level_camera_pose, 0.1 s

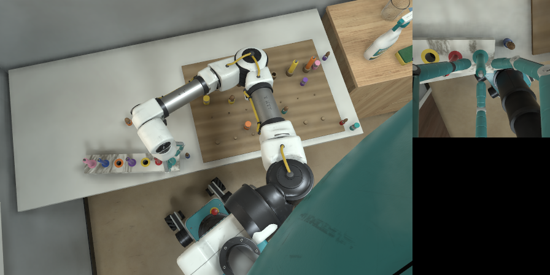R -135 1102 216, 1 100 0, 88 -1 -47, 35, tips 0 -24 199, 21 12 199, -21 12 199. Base. Camera 1212, 0 97 26, 100 0 0
R466776304501600500588499453035t500500500i500500500m500500500 B500500500

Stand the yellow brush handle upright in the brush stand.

R466771304501600500588499453035
